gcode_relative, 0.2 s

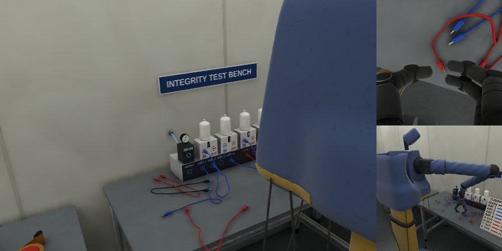R 442 -388 77, -14 -2 -99, 20 -98 -1, 24, tips 0 -24 159, 15 22 160, -15 23 160. Base. Camera -361 719 799, 79 -52 -32, -57 -82 -6

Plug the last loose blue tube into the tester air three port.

G91 G1 X-9.2 Y-5.3 Z-1.6 A0.3 B-0.1 C15.1 S24.1
